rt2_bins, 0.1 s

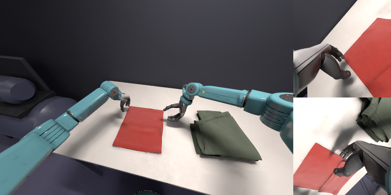R 536 -132 896, 11 83 -55, -35 -48 -80, 48, tips 15 16 124, 21 78 125, 4 79 125. L 604 147 882, -14 3 -99, -94 30 14, 48, tips 15 -15 124, 21 -78 125, 4 -79 125. Base. Head 0 42. Camera 145 0 1387, 74 0 -67, 0 -100 0

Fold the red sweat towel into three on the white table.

0 130 128 128 123 120 138 126 128 127 128 128 128 128 128 128 128 129 128 128 128 127 128 126 128 129 128 128 128 128 128 128 128 128 128 128 128 128
